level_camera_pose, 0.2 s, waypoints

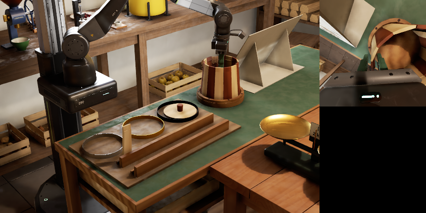R 247 803 1997, 2 100 8, -19 8 -98, 27. Base. Camera 936, -2 45 89, 100 4 0
R562701749502600508481508402027 B500500500

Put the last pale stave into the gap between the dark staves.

R562692748502600508481508402027
